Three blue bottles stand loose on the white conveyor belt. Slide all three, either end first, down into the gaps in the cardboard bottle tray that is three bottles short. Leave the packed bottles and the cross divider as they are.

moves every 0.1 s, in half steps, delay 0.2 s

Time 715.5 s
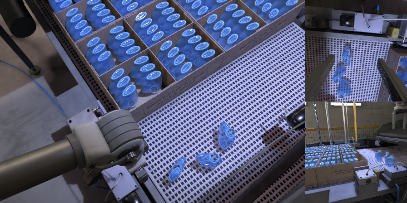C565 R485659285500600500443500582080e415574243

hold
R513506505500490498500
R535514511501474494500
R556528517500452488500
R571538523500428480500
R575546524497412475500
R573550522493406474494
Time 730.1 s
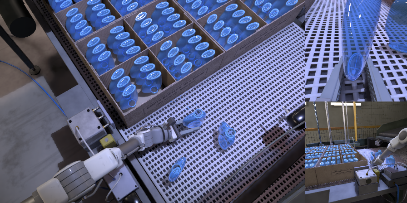C565 R542754343584540536540498409033e446671275

R500504500
hold
R498502500500500500529
hold
hold
hold
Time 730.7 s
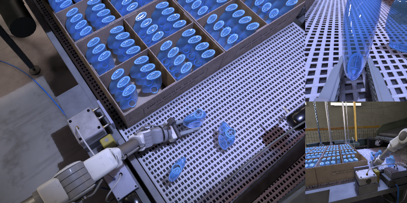C565 R542755342584539536540498408050e446671275

R500498502
R492482499498500502500
R485460495497502504500
R476438489496504509500e519402495
R470430488495506515500
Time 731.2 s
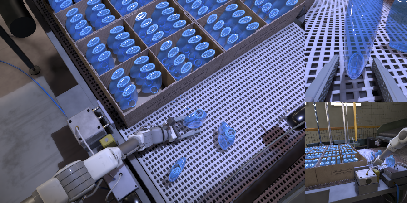C565 R540750342584541536540497408062e447664276

R468422488494510519500
R467426490492510523500
R469420492492510523500
R473418493492510523496
R480416496492510523500e479418490
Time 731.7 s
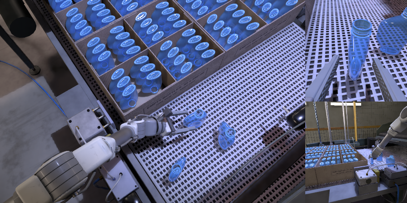C565 R532732340579555528534499406062e447634275

R486416497494510519497e488434479
R494432501497506516500
R500452502498504510500
R504476501
hold
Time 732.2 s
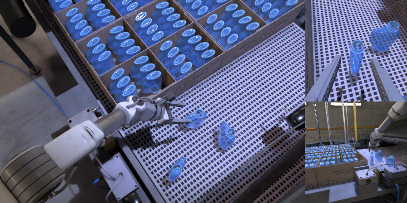C565 R528712339570569520528500404056e444619271

hold
hold
R516510503
R529524506
R541538508
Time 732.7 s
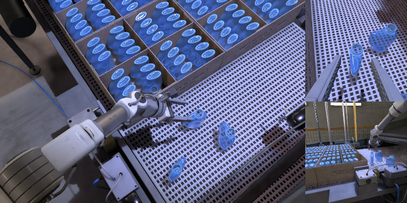C565 R529711340570569519527500404056e444620271

R545544510
R543542510
R535532509
R525522507
R517516505
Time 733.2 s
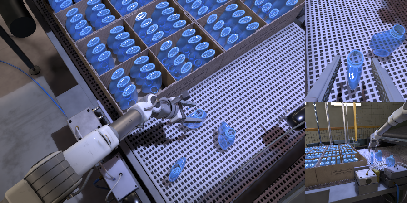C565 R540721342569569519527500404056e449637273

R511512504
R506508503
hold
hold
R502498500
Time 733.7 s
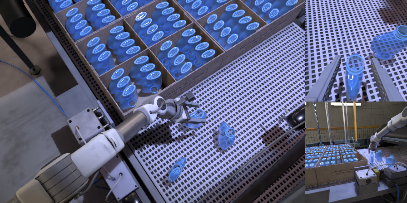C565 R543724343570569519527500404056e449643274

R502500500500500500469
hold
hold
hold
hold
hold
